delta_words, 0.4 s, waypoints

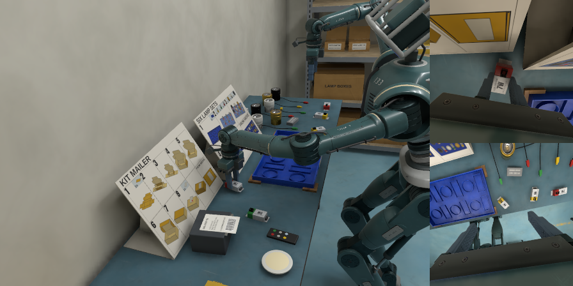R 400 504 1540, 0 100 0, 37 0 93, 110. L -5 773 1114, 0 100 -1, 61 0 79, 32. Base. Camera 1605, -5 47 88, 100 10 0

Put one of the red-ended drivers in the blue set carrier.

R right 0 L right 13 up 50 away 1 cw 5 close 6 B500500500
